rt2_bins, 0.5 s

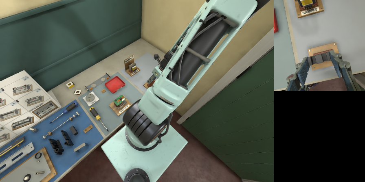R 268 -326 92, 34 1 -94, 2 -100 0, 54. Base. Camera -29 89 744, 39 -35 -85, -67 -74 0

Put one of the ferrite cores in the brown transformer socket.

0 126 122 113 129 127 127 172 128 128 128
